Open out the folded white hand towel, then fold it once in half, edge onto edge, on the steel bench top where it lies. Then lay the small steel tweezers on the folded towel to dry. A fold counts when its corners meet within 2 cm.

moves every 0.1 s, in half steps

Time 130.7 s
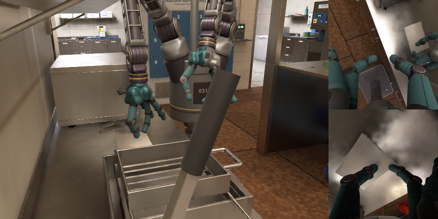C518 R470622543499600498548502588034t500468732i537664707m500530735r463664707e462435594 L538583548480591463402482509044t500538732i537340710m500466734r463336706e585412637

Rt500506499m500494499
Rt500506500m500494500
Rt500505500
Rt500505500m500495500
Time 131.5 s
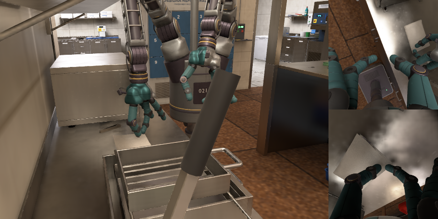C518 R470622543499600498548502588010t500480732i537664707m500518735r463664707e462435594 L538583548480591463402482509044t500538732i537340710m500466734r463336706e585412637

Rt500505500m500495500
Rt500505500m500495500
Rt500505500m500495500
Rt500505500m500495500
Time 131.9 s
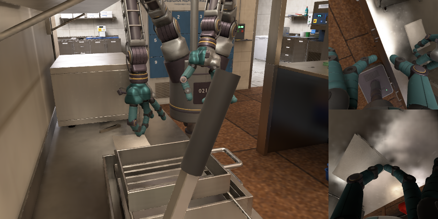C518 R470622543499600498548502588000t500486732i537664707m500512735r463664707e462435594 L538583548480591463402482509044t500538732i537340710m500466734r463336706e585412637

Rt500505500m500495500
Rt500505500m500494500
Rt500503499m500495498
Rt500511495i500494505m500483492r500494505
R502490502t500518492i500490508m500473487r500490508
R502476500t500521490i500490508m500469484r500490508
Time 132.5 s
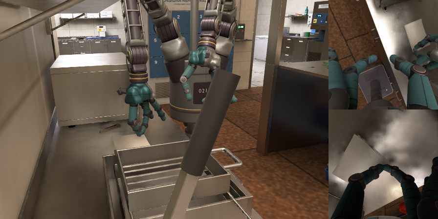C518 R470621543499600498548502588000t500488732i537659711m500510735r463659711e462435594 L538583548480591463402482509044t500538732i537340710m500466734r463336706e585412637

R502462500i500490508r500490508
R502456500i500490507r500490507
R504458499t500519491i500489507r500489507
R504460499i500489507r500489507
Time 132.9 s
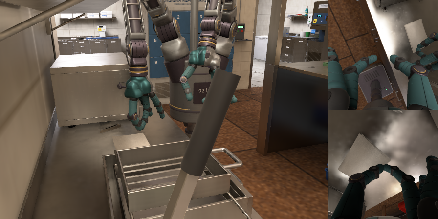C518 R470614542499600498548502588000t500489732i537646720m500510735r463646720e461430599 L538583548480591463402482509044t500538732i537340710m500466734r463336706e585412637

R502468500t500503498i500491506m500493497r500491506
R502480502i500502499r500502499
Ri500506497r500506497
Rt500506497i500491505m500490495r500491505
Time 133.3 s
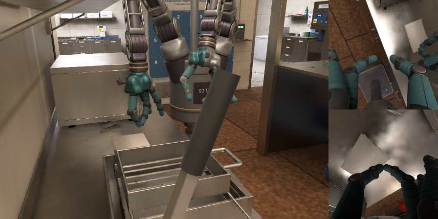C518 R470610542499600498548502588000t500487732i537643722m500511735r463643722e461428602 L538583548480591463402482509044t500538732i537340710m500466734r463336706e585412637

Rt500504498i500489506m500493497r500489506
Rt500502499i500493504m500497498r500493504
Ri500505497m500496498r500505497
Ri500510494r500510494
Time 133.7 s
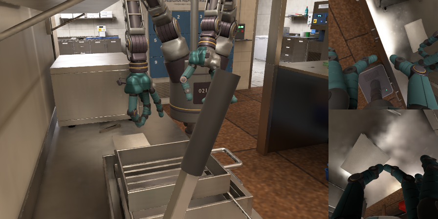C518 R470610542499600498548502588000t500487732i537636727m500511735r463636727e461428602 L538583548480591463402482509044t500538732i537340710m500466734r463336706e585412637

Rt500502498
R498502500t500499499i500508495m500499499r500508495
R496510499t500488500i500513491m500510500r500513491
R494514497502500500500t500480500i500518487m500521500r500518487
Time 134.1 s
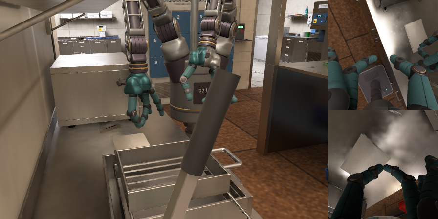C518 R470611542499600499548502588000t500484731i537647720m500513735r463647720e460429601 L538583548480591463402482509044t500538732i537340710m500466734r463336706e585412637

R493514495t500478500i500517487m500522500r500517487
R493514495t500485500
R496516497502500500500m500506500
R494514497
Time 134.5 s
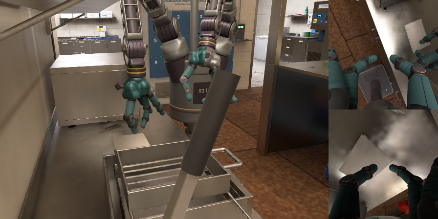C518 R468615540500600500548500588042t500464732i537664707m500534735r463664707e459433598 L538583548480591463402482509044t500538732i537340710m500466734r463336706e584412637

R493514495
R498510498t500501500
R500502500t500501500m500499500
hold
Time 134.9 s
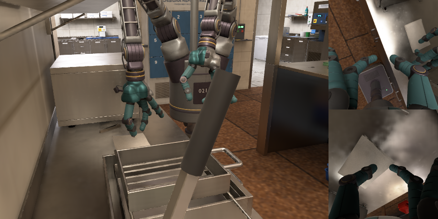C518 R467618539500600501548499588042t500464732i537664707m500534735r463664707e458435596 L538583548480591463402482509044t500538732i537340710m500466734r463336706e585412637

R501494504500500500500
hold
hold
R502502500
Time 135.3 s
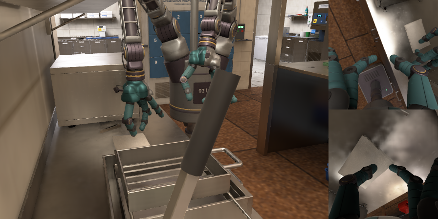C518 R467618539500600501548499588041t500464732i537664707m500533735r463664707e458435596 L538583548480591463402482509044t500538732i537340710m500466734r463336706e585412637

R502510500
R500516502
R500516502
R500510502
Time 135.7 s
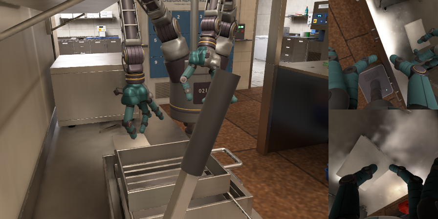C518 R467621539500600501548499588041t500464732i537664707m500533735r463664707e458438594 L538583548480591463402482509044t500538732i537340710m500466734r463336706e584412637

R502502502
hold
hold
Rm500499500
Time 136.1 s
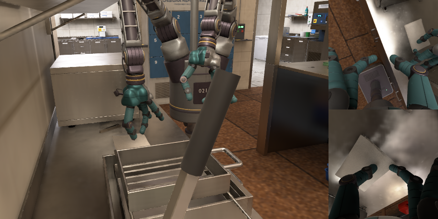C518 R467622539500600501548499588041t500464732i537664707m500533735r463664707e458438593 L538583548480591463402482509044t500538732i537340710m500466734r463336706e585412637

Rt500505500m500495500
hold
Rm500495500
Rt500505500m500495500
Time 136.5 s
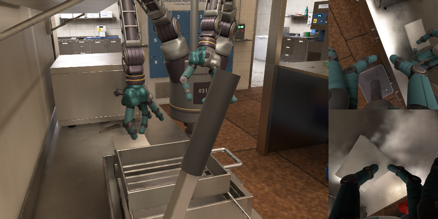C518 R467622539500600501548499588031t500469732i537664707m500528735r463664707e458438593 L538583548480591463402482509044t500538732i537340710m500466734r463336706e585412637

Rt500501500m500498500
Rt500507498i500497503m500488496r500497503
Rt500513495i500492507m500480492r500492507
Ri500488510m500481493r500488510
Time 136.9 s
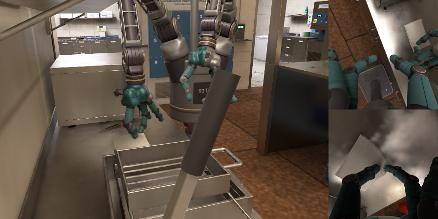C518 R467622539500600501548499588007t500478729i537659711m500513729r463659711e458438593 L538583548480591463402482509044t500538732i537340710m500466734r463336706e585412637

Rt500508498i500489509m500491497r500489509
Rt500493503i500507494m500515506r500507494
Rt500490505m500519508
Rt500491504m500516506
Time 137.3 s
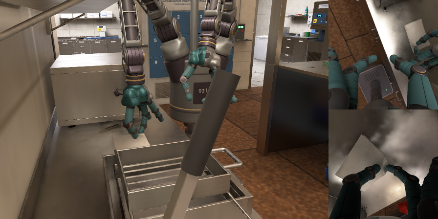C518 R467622539500600501548499588021t500474731i537662709m500523735r463662709e458438593 L538583548480591463402482509044t500538732i537340710m500466734r463336706e585412637

Rt500496502m500505502
Rm500501500
hold
Rt500501500
R502498502
R500500502t500501499
R500500502
Rm500500499
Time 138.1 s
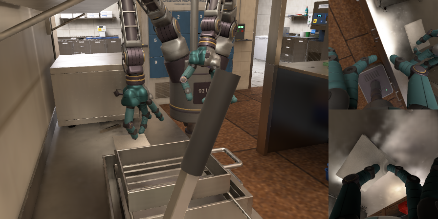C518 R467622539500600501548499588024t500473731i537664707m500525734r463664707e458438593 L538583548480591463402482509044t500538732i537340710m500466734r463336706e585412637

hold
Rt500499500
hold
Rm500500501
R502496502
R502494504
Rt500499501
Rt500500501
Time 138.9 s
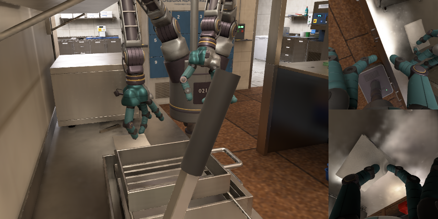C518 R467622539500600501548499588024t500473732i537664707m500525735r463664707e458438593 L538583548480591463402482509044t500538732i537340710m500466734r463336706e585412637

R500496502
hold
Rt500504500m500497500
Rt500506500m500495500
Rm500495500
Rt500506500m500495500
Rt500506500m500495500
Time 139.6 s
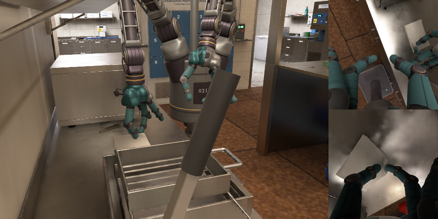C518 R467622539500600501548499588013t500478732i537664707m500520735r463664707e458438593 L538583548480591463402482509044t500538732i537340710m500466734r463336706e585412637

Rt500506500m500495500
Rt500506500m500495500
Rt500506500m500495500
Rt500506500m500494500
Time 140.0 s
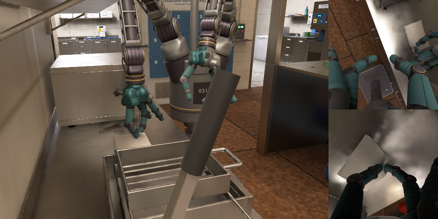C518 R467622539500600501548499588001t500485733i537664707m500514735r463664707e458438593 L538583548480591463402482509044t500538732i537340710m500466734r463336706e585412637

Rt500506500m500494500
Rt500504499m500493499
Rt500508497i500499500m500490496r500499500
Rt500515493i500495504m500479490r500495504
Rt500522490i500490508m500469485r500490508
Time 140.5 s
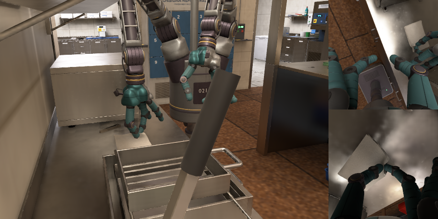C518 R467622539500600501548499588000t500486733i537661709m500514736r463661709e458438593 L538583548480591463402482509044t500538732i537340710m500466734r463336706e585412637

Rt500522489i500490508m500468484r500490508
Ri500490508r500490508
Ri500490507r500490507
Ri500489507r500489507
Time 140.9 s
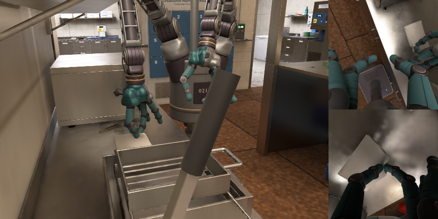C518 R467622539500600501548499588000t500486733i537648719m500514736r463648719e458438593 L538583548480591463402482509044t500538732i537340710m500466734r463336706e585412637

Ri500489507r500489507
Ri500489507r500489507
Ri500489506r500489506
R500488500t500522490i500489506r500489506
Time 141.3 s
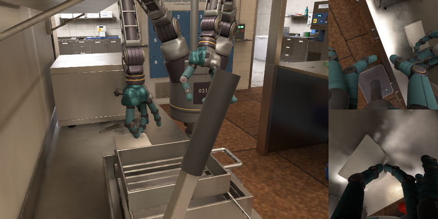C518 R467622539500600501548499588000t500486733i537634728m500514736r463634728e458438593 L538583548480591463402482509044t500538732i537340710m500466734r463336706e585412637

R499474496i500491505r500491505
R499462494i500492504r500492504
R499460494
R499460494
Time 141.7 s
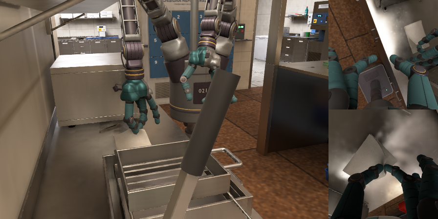C518 R467615537500600501548499588000t500486733i537625732m500514736r463625732e458435596 L538583548480591463402482509044t500538732i537340710m500466734r463336706e585412637

R497462494
R498472498
R500484500
R502494502
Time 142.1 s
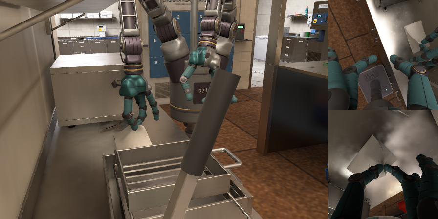C518 R466611536500600501548499588000t500486733i537625732m500514736r463625732e457432599 L538583548480591463402482509044t500538732i537340710m500466734r463336706e585412637

hold
hold
hold
hold
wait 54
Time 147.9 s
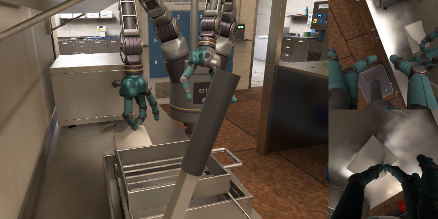C518 R466611536500600501548499588000t500487733i537625732m500514736r463625732e457432599 L538583548480591463402482509044t500538732i537340710m500466734r463336706e585412637

hold
hold
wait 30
R493488489504512503500 Lt500498500i500496496m500501500
R485478474509526509500 Li500497497m500503499r500501501
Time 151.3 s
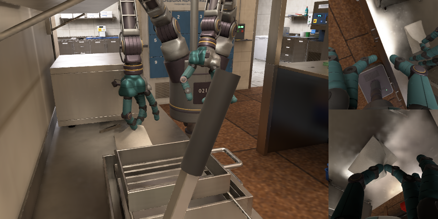C518 R465610534499600503553498585000t500487733i537625732m500514736r463625732e458432599 L538583548480591463402482509043t500537732i537340710m500466734r463336706e585412637

R481474464513532510500 Lt500496499i500500499m500507498r500506505
R482478468513530510500 Lt500499500i500496496m500501500r500501500
R488488483507520507500 Lt500497499i500496496m500504499r500502502
Lt500501500m500497501r500496497
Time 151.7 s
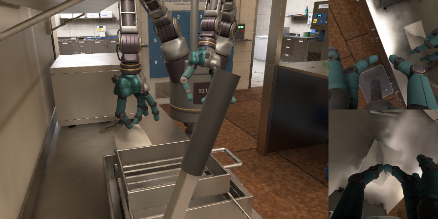C518 R461607529495599511568495573000t500487733i537625732m500514736r463625732e461436593 L538583548480591463402482509036t500534731i537344713m500470733r463338708e584412637

R501496504 Li500493494e509506491
R502494504498498502500 Lt500501501i500490491
Li500494494
Li500496496e510506487
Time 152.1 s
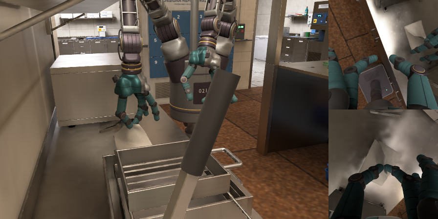C518 R462606529494599510567496574000t500487733i537625732m500514736r463625732e462435593 L538583548480591463402482509040t500536732i537340710m500468734r463336707e586412637

R498496498500504502500 L492500503502498500500i500496496
R490494487505514505500 L470508506508488501500i500496496
R483492474511526509500 L442518507514478500500i500496496e458526473
R476496467514530514500 L426524505518474498500i500496496
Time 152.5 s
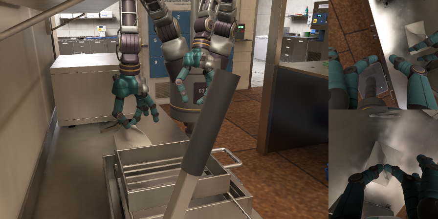C518 R459606525492598516576496564000t500487733i537625732m500514736r463625732e464438590 L530586549484593468402482497040t500535732i537342712m500467734r463336707e583415634

R475504465514528516500 L418526504518472498500i500496496
R476510467515526520500 L416526509518472500500i500496496
R476512467515528520500 L418526508518472502500i500496496
R478516467513528523500 L420526506518472502500i500496496
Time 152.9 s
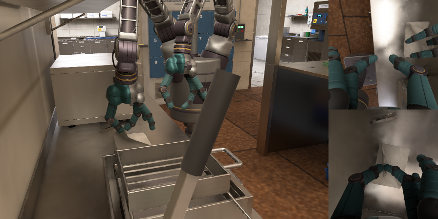C518 R453608518485594530589499547000t500487733i537625732m500514736r463625732e470450578 L513593551491598480405486473040t500535732i537344714m500467734r463336707e569423628

R476518467513526521500 L422526502518472500500i500492493
R474520469513526521500 L423526498514476500500i500491492e441560467
R474516473512524519500 L423524496510478499500e442560473
R486510486508512513500 L425524493508478499500i500494494
